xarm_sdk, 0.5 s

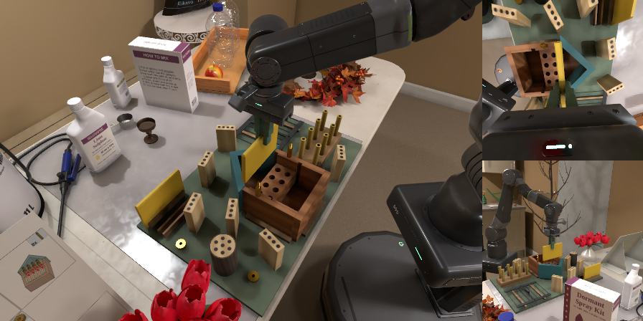R 534 -146 212, 1 1 -100, 78 -63 0, 9. Camera 610 354 671, -3 -69 -73, -100 7 -2
arm.set_servo_cartesian([534.4, -146.0, 212.4, 179.9, -0.5, 51.2])
arm.set_gripper_position(71)

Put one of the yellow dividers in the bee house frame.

arm.set_servo_cartesian([525.9, -148.9, 202.7, 180.0, -0.2, 51.3])
arm.set_gripper_position(0)
